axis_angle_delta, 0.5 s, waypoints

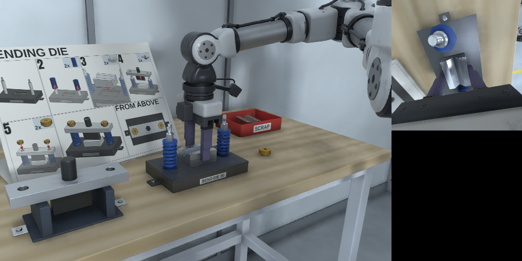R 614 109 773, 1 -1 -100, -100 1 -1, 50. Base. Camera 1 538 1061, 78 -54 -31, -56 -83 2

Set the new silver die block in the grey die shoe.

position: -0.1 0.0 -0.7; gripper: 3.8
